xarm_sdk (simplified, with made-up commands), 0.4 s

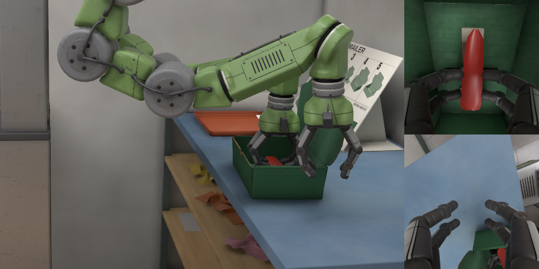R 465 -312 125, 11 0 -99, -92 38 -10, 45, tips 18 -30 147, 18 31 146, -18 31 146, -18 -30 147. L 456 -34 31, 0 0 -100, 100 -9 -1, 26, tips 18 22 130, 18 -20 130, -18 -23 130, -18 23 130. Base. Camera -69 -1469 531, 22 94 -27, 97 -22 5
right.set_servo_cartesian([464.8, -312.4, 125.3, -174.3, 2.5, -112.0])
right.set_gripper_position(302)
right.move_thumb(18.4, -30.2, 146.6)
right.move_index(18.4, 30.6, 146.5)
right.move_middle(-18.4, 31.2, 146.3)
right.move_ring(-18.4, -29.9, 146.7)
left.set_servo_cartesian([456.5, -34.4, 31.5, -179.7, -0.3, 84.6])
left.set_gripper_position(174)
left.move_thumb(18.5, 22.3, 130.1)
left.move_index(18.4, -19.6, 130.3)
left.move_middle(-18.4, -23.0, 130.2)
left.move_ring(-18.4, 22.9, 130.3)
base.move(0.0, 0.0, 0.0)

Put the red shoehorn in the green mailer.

right.set_servo_cartesian([464.7, -312.7, 125.2, -174.3, 2.4, -112.0])
right.set_gripper_position(301)
right.move_thumb(18.4, -30.8, 146.2)
right.move_index(18.4, 30.2, 146.4)
right.move_middle(-18.4, 31.2, 146.2)
right.move_ring(-18.4, -29.4, 146.7)
left.set_servo_cartesian([456.1, -34.2, 17.5, -180.0, -0.1, 84.6])
left.set_gripper_position(74)
left.move_thumb(18.5, 21.5, 129.3)
left.move_index(18.4, -15.6, 128.3)
left.move_middle(-18.4, -20.3, 129.4)
left.move_ring(-18.4, 19.7, 129.1)
base.move(0.1, 0.0, 0.0)
